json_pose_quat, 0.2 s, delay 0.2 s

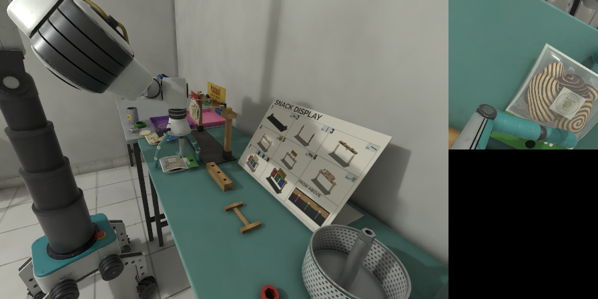R 379 -311 15, 0 0 -100, 32 95 0, 153, tips 0 53 155, 85 49 199, -85 49 199. Base. Camera 29 -911 441, 62 65 -45, 74 -67 4
{"arm": {"position": [0.379, -0.311, 0.015], "rotation": [0.001, 0.163, 0.987, -0.001], "gripper": 0.153, "thumb": [0.000, 0.053, 0.155], "index": [0.085, 0.049, 0.199], "middle": [-0.085, 0.049, 0.199]}, "base": [0.000, 0.000, 0.000]}

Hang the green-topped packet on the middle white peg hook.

{"arm": {"gripper": 0.140, "index": [0.075, 0.043, 0.200], "middle": [-0.077, 0.045, 0.199]}}
